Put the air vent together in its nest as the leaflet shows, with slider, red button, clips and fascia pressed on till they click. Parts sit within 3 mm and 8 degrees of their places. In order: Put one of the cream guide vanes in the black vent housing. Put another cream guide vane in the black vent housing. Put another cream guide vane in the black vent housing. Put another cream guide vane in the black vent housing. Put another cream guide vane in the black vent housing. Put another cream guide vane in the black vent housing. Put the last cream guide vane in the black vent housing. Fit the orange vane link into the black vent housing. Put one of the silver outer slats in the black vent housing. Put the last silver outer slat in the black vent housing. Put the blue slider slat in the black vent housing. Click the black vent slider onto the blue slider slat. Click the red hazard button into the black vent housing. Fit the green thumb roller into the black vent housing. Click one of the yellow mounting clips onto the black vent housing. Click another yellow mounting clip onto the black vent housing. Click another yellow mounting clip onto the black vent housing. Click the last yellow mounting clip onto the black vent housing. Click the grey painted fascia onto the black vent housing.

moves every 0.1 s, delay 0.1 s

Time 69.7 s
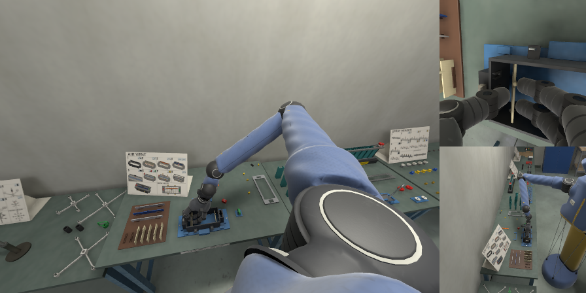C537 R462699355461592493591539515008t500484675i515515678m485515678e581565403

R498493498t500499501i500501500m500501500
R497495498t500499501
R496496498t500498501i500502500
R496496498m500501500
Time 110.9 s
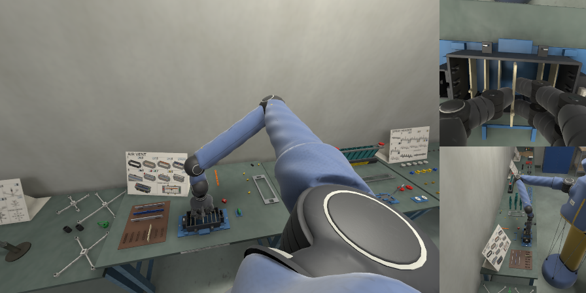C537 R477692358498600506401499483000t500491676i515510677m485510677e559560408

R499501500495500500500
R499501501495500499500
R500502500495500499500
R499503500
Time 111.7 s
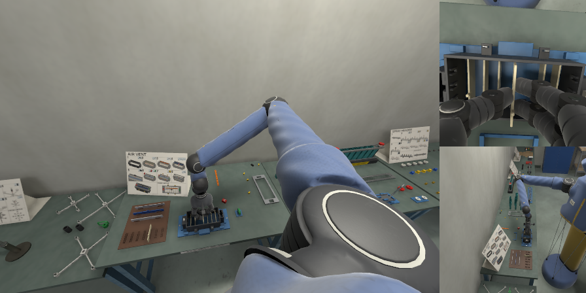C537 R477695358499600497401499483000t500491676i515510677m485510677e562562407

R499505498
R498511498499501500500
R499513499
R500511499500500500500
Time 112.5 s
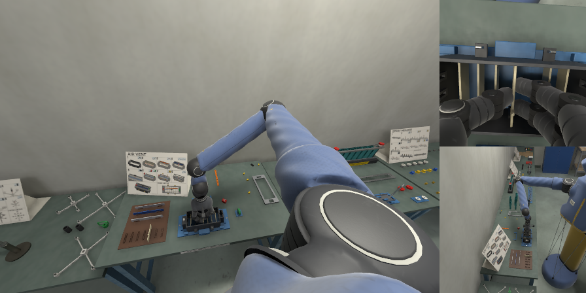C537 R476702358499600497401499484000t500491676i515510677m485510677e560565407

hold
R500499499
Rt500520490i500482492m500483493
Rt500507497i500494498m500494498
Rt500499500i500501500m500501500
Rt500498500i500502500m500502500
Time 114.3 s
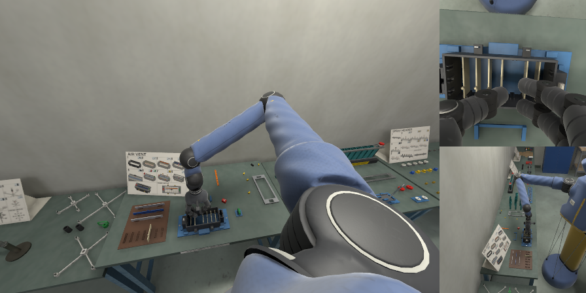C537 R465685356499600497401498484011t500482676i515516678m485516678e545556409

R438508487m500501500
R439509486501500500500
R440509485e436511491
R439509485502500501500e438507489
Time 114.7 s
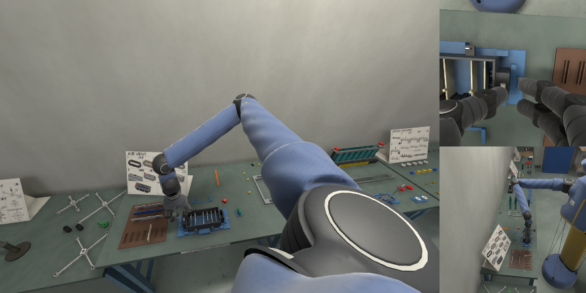C537 R440689351501600498401500484012t500482676i515516678m485517678e518560407

R439509486
R439510486
R442510487501499501500
R456512490e459510484
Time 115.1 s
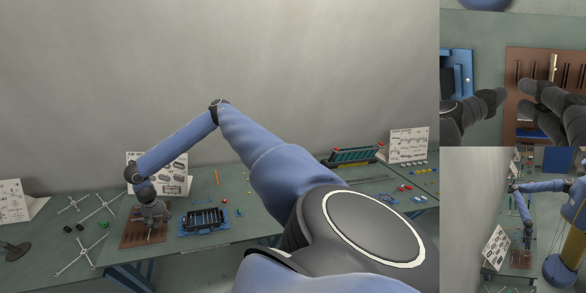C537 R415694345501600499401500484012t500482676i515516678m485517678e493565400

R472513493501500501500
R488508496
R497501498
hold
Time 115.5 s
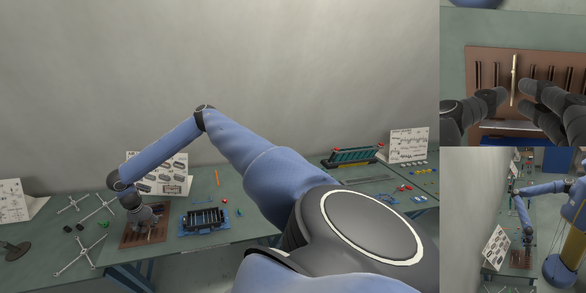C537 R405699343500600500401500483012t500482676i515516678m485517678e486567397

hold
R501510499
R501520499
R502522499
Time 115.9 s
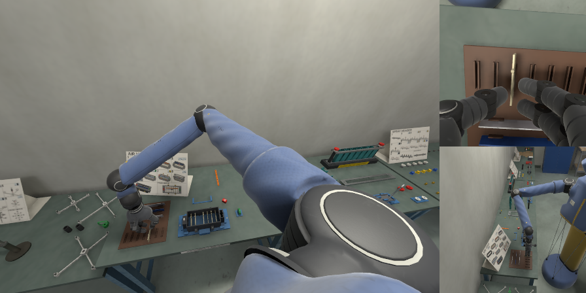C537 R405702343500600500401500483012t500482676i515516678m485517678e486570397

R501515499
R500507499
hold
hold
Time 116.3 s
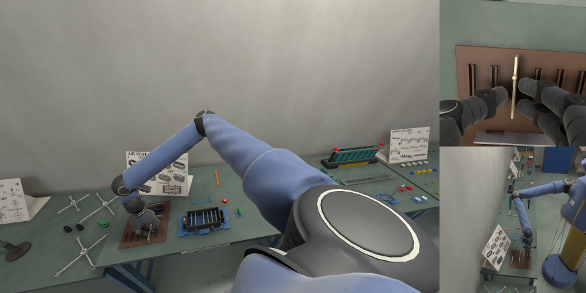C537 R405707343500600500401500483012t500482676i515516678m485517678e486573396

Rt500503500i500496500m500496500
Rt500504500
Rt500504500i500496500m500495500
Rt500504500i500495500m500495500
Rt500504500i500495500m500495500
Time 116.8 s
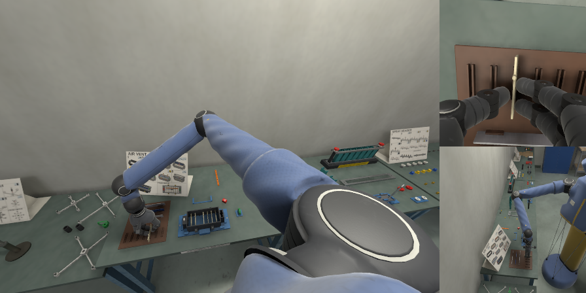C537 R405707343500600500401500483004t500486676i515513678m485513678e486573396

Rt500504500i500501500m500499500
Rt500499500i500499499m500499499
Rt500510495i500490496m500491496
Rt500520489i500481492m500482492
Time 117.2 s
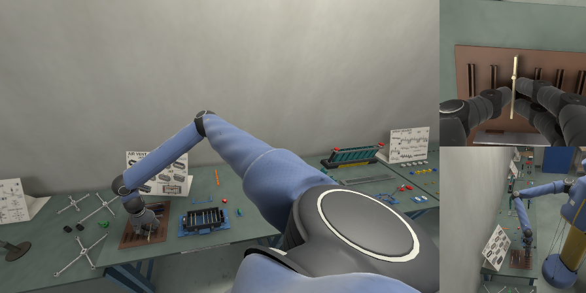C537 R405707343500600500401500483002t500488677i515512678m485512678e486573396

Rt500528484i500476488m500476488
Rt500526485
R502497499501499499500
R505489499501495500500
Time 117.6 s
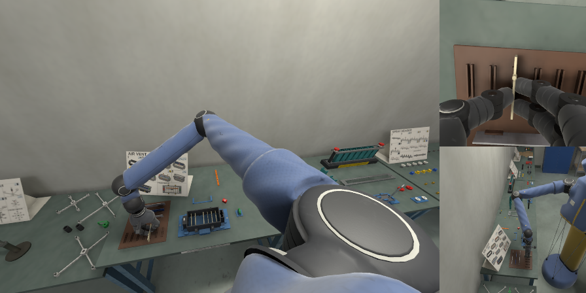C537 R405707343500600500401500483000t500491675i515510678m485510677e486573396

R510480500501488500500
R521478502501475500500m500478489e515477509
R528479504501463500500e520472511
R532482504501457500500e525473512
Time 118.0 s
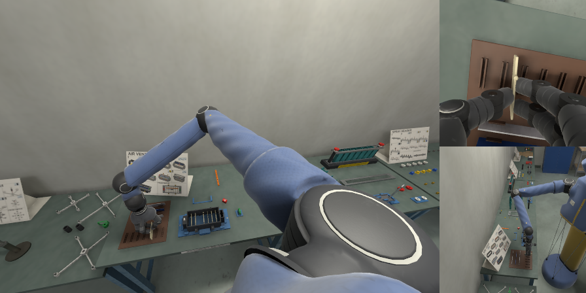C537 R411701344499600501409499458000t500491675i515510677m485510677e492564400

R532482504500456501500e530474512
R532482504500456501500
R533482504500455501500
R533482504500455500500
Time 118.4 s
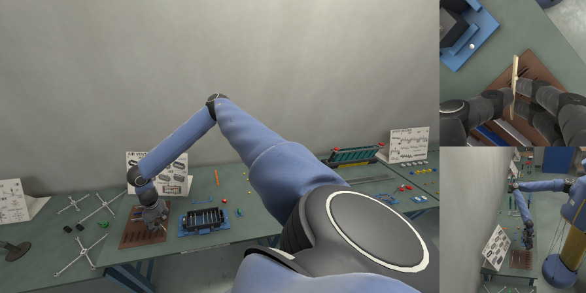C537 R424693347496600501453499412000t500491675i515510677m485510677e505554404

R532483505500456500500e535479508
R532486504499456501500e537480507
R533489505499455501500e538484506
R532492505499455501500e536486505
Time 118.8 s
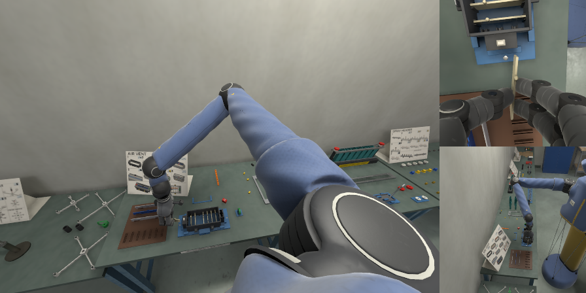C537 R438686349495600497516498401000t500491675i515510677m485510677e519544407

R532497504499455500500e532489504
R532499504499455500500e528493502
R532499505499456500500e529492502
R532498505498455500500e527492501
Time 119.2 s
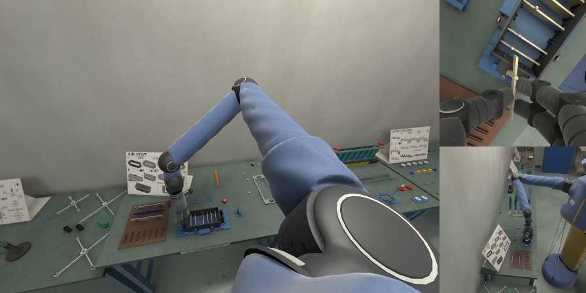C537 R452686352497600493573497432000t500491675i515510677m485510677e531541408

R532498504498456499500e525496501
R532499504499456499500e533514502
R530501504499458499500e536527502
R523505503499468499500e527527501
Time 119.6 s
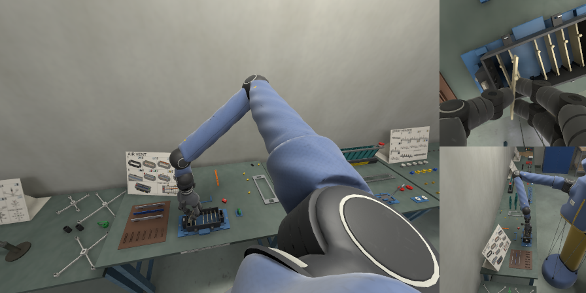C537 R465686354503599490599496490000t500491675i515510677m485510677e544545409

R515508501500479499500
R507506500500489499500e509516500
Re508511500
hold
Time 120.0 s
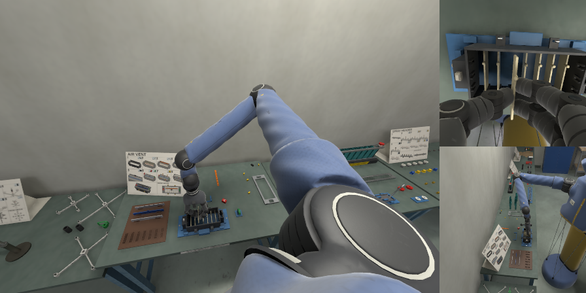C537 R471689355506599490598495517000t500491675i515510677m485510677e548551409

R500498498501500500500
hold
hold
R498501498502500498500
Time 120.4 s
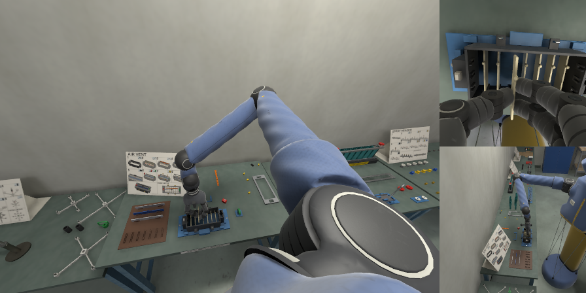C537 R471689355506599491598495517000t500491675i515510677m485510677e547551409

R498504497503499497500
R498505496
R499505497
R500503500t500524487i500476488
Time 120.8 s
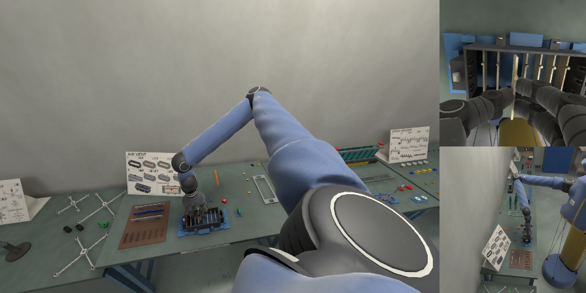C537 R471691355509599493598492518000t500491675i515510677m485510677e542552409

R500501501
R500500500502500500500
R500501497505500500500
R499502496506500501500
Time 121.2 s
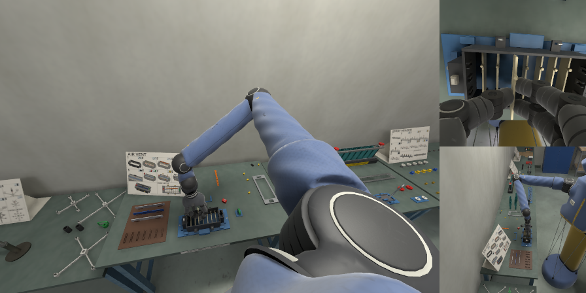C537 R470692355509599495598492518000t500491675i515510677m485510677e540553409

R499502496505500501500
R500503497504499501500
R501504497
R501503498501500500500
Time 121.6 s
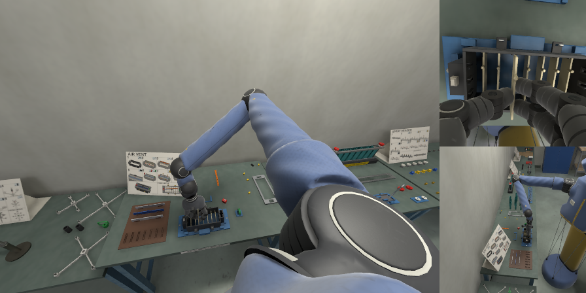C537 R470694355508600502598492518000t500491675i515510677m485510677e538554409

hold
hold
hold
R500505498
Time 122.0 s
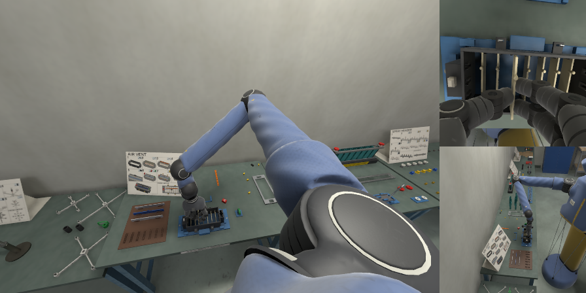C537 R470695354508600502598492518000t500491675i515510677m485510677e538554409

R501511499
R501512499499500500500
R500509499
R500508499
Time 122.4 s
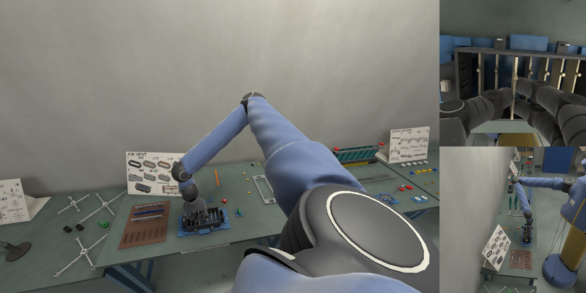C537 R471700354508600501598492518000t500491675i515510677m485510677e538558409

R500508498
R500504498
hold
hold
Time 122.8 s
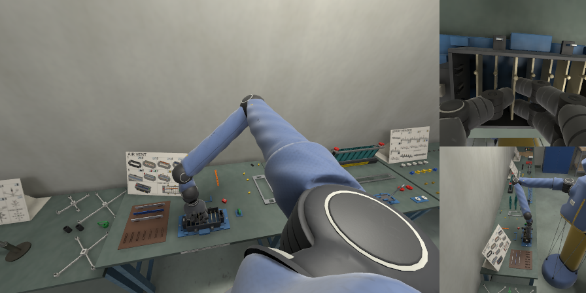C537 R471702354508600501598492518000t500491675i515510677m485510677e537560409

hold
Rt500518491i500482491m500483492
Rt500506498i500494498m500494498
Rt500499500i500501500m500501500
Rt500498500i500502500m500502500
Rt500497499i500503499m500503499
Rt500497499i500503499m500503499
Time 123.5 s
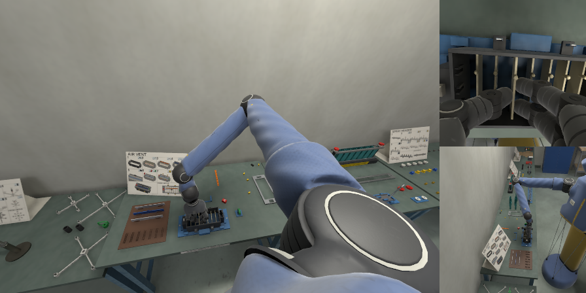C537 R471702354508600501598492518001t500488675i515512678m485512678e538560409

hold
Rt500498501i500502501m500502501
R500497499t500497502i500502501m500502501
R500485499500500501500
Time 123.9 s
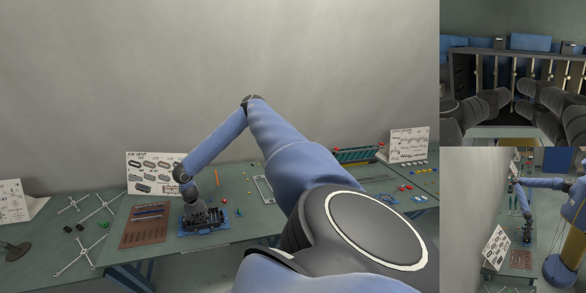C537 R471702354508600501598492518007t500485675i515515678m485515678e538560409

R500473498500500502500t500498501m500501500e515483501
R500466498500501505500t500498500i500501500e525478501
R501468498499500506500m500501500
R501479499499500504500
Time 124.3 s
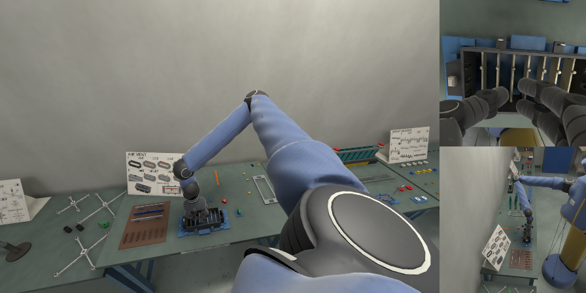C537 R471691354503600501599497517011t500483676i515516678m485516678e546552409

R500491499500500502500
hold
hold
hold
